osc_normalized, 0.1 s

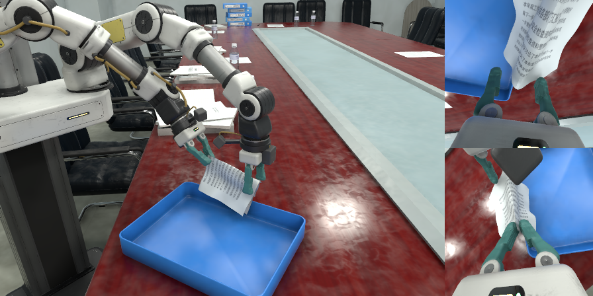R 463 260 136, 62 15 -77, 23 -97 0, 2. L 589 291 107, 1 0 -100, -23 97 0, 56. Camera 1015 -258 535, -62 65 -44, 72 69 -2

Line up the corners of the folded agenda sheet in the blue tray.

[0.000, 0.000, 0.000, 0.000, 0.000, 0.000, 1.00, 0.000, 0.000, 0.000, 0.000, 0.000, 0.000, -1.00]
